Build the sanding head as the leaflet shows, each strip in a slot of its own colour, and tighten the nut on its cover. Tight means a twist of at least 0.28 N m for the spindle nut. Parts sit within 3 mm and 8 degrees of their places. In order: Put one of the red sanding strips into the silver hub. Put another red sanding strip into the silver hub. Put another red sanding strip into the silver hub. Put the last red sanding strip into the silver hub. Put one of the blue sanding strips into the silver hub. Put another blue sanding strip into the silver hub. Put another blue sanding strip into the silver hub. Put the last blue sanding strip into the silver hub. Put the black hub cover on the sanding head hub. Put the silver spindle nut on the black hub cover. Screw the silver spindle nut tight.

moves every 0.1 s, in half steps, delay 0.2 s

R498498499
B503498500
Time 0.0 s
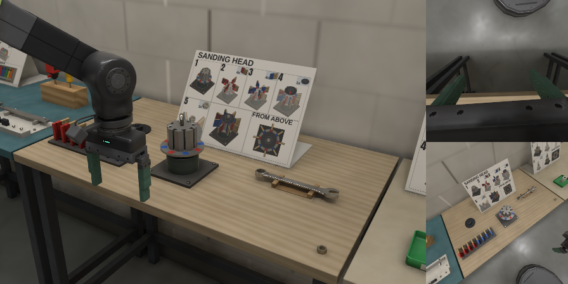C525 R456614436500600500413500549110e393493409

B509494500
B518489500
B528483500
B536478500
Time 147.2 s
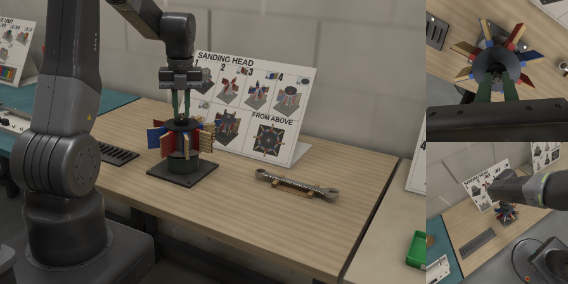C525 R481609525500600500600500505018e444492464

hold
hold
R501498498500474500500
R501500498500432500500
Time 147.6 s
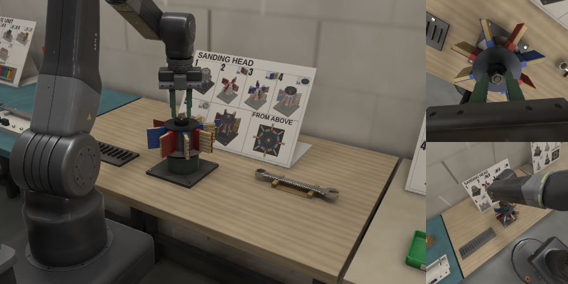C525 R480610526500600500600500506029e444492464

R498500499500408500500
R498498499500402500500
R500498497502400501500
R500498497502400501500
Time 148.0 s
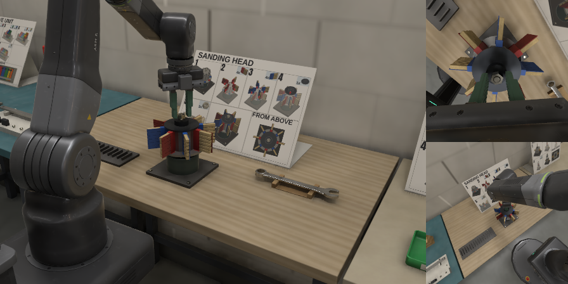C525 R481610526500600500588500547029e444492464

R500498497500400500500
R500500497500400500500
R500500497500400500500
R501498498500400500500
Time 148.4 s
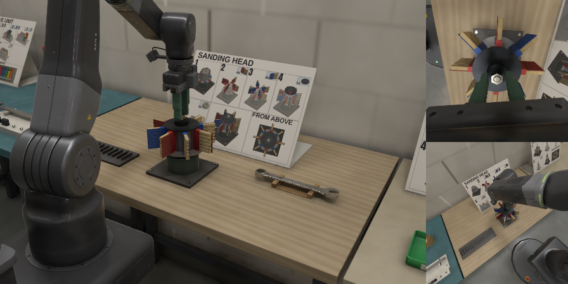C525 R481610525500600500531500595029e444492464

R500498500500400500500
R498500499500400500500
R498500499500400500500
R500498497500400500500
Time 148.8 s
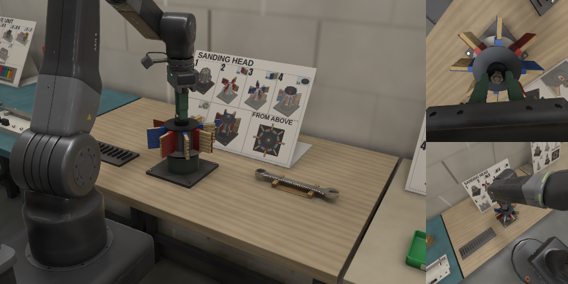C525 R481610526500600500456500590029e444492464

R500498497500400500500
R500498497501400498500
R501500498501400498500
R500498497500400500500
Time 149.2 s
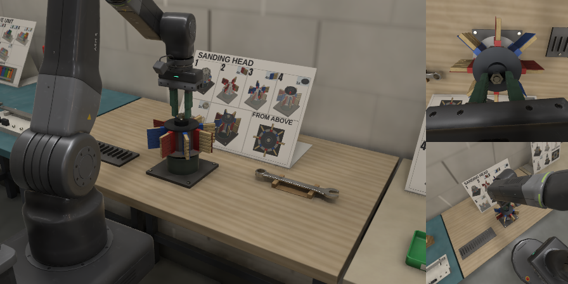C525 R481610525500600500406500534029e444492464

R498498499500400500500
R498498499500400500500
R500500497500400500500
R501500498500400500500
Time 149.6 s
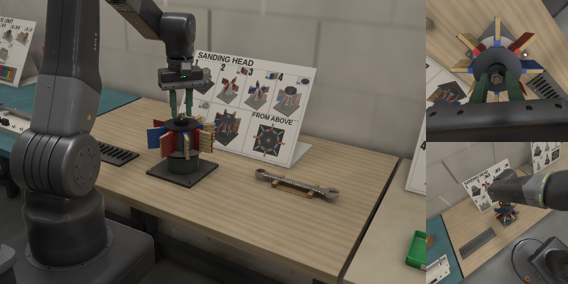C525 R481610526500600500409500459029e444492464

R500498500500400500500
R498498499500400500500
R500500497501400498500
R500500497501400498500
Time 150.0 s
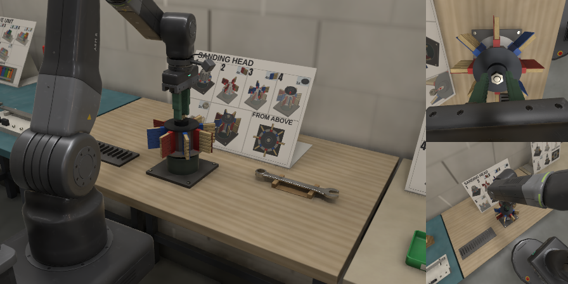C525 R481610526500600500463500407029e444492464

R498498499500410500500
R498498499500426500500
R500498497500452500500
R500498497500480500500
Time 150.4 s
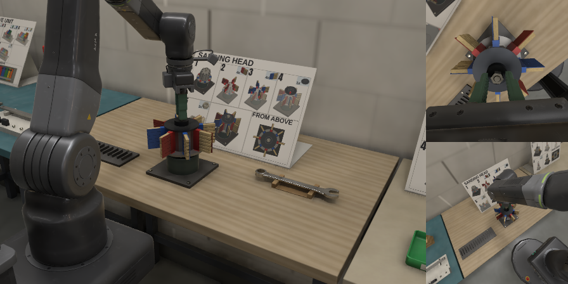C525 R480610526500600500541500409029e444492464

hold
hold
R501500498500500500471
hold
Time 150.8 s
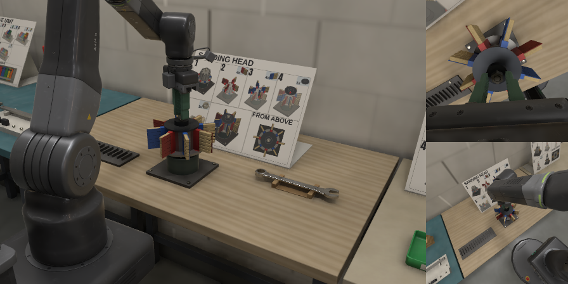C525 R480610526500600500554500416029e444492464

hold
hold
hold
hold
hold
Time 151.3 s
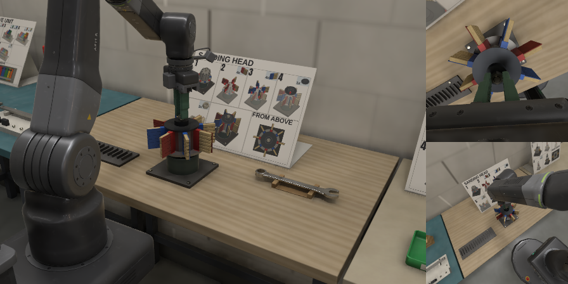C525 R481610526500600500555500416018e444492464

hold
R498498499500542500500
R498498499500586500500
R498498499500600500500
R498498499500600500500
